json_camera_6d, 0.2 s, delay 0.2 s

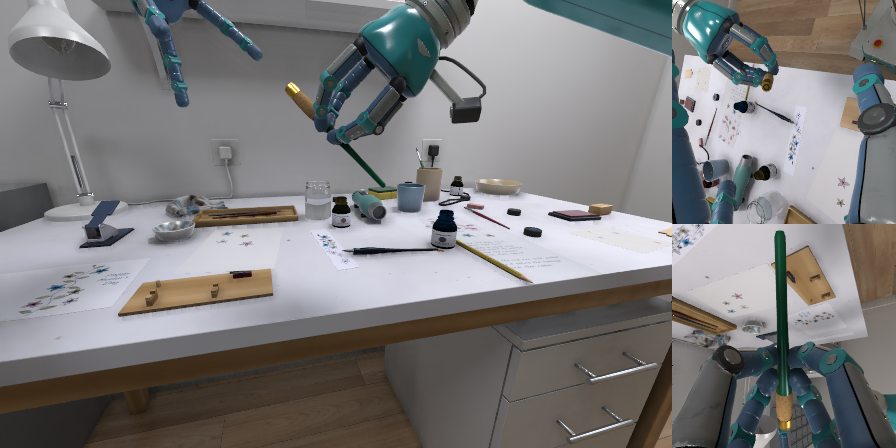R -3 -108 310, -68 63 39, -68 -33 -65, 12, tips 0 -13 123, 11 0 123, 0 13 123, -13 0 123. L -139 -210 317, 68 73 4, -36 38 -85, 126, tips 0 72 124, 92 0 112, 0 -72 124, -93 0 111. Base. Head 6 17. Camera 941, 0 -96 -29
{"right": {"position": [-0.003, -0.108, 0.310], "rotation": [0.279, 0.705, -0.652, -0.682, -0.333, -0.652], "gripper": 0.012, "thumb": [0.000, -0.013, 0.123], "index": [0.011, 0.000, 0.123], "middle": [0.000, 0.013, 0.123], "ring": [-0.013, 0.000, 0.123]}, "left": {"position": [-0.139, -0.210, 0.317], "rotation": [0.637, -0.567, -0.522, -0.361, 0.378, -0.852], "gripper": 0.126, "thumb": [0.000, 0.072, 0.124], "index": [0.092, 0.000, 0.112], "middle": [0.000, -0.072, 0.124], "ring": [-0.093, 0.000, 0.111]}, "base": [0.000, 0.000, 0.000], "head": [0.106, 0.297]}

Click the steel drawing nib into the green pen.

{"right": {"position": [0.000, -0.108, 0.312], "rotation": [0.315, 0.731, -0.606, -0.660, -0.289, -0.693], "gripper": 0.000, "thumb": [0.000, -0.002, 0.117], "index": [-0.003, 0.000, 0.114], "middle": [0.000, -0.004, 0.113], "ring": [0.004, 0.000, 0.114]}, "left": {"position": [-0.138, -0.199, 0.319], "rotation": [0.658, -0.555, -0.509, -0.352, 0.371, -0.860], "gripper": 0.109, "thumb": [0.000, 0.060, 0.124], "index": [0.096, 0.000, 0.108], "middle": [0.000, -0.060, 0.124], "ring": [-0.096, 0.000, 0.109]}, "base": [0.000, 0.000, 0.001], "head": [0.105, 0.298]}
